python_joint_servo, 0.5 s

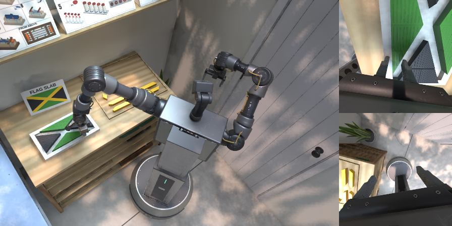R joints 139 3 -113 99 -62 45 -172, 456 -26 274, 0 0 -100, 0 -100 0, 110. L joints 28 140 -134 120 4 13 17, -141 600 46, 0 0 -100, 67 74 0, 34. Torso joints 680. Base. Camera -751 62 1574, 54 5 -84, 35 -92 17
right.servo_j([2.423, 0.045, -1.972, 1.721, -1.074, 0.789, -3.009])
right.gripper.move(0.110)
left.servo_j([0.481, 2.438, -2.339, 2.086, 0.068, 0.228, 0.291])
left.gripper.move(0.034)
torso.move(0.680)
base.move(0.000, 0.000, 0.000)

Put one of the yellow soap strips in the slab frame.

right.servo_j([2.422, 0.043, -1.973, 1.720, -1.073, 0.789, -3.009])
left.servo_j([0.395, 2.478, -2.316, 2.100, 0.108, 0.290, 0.299])
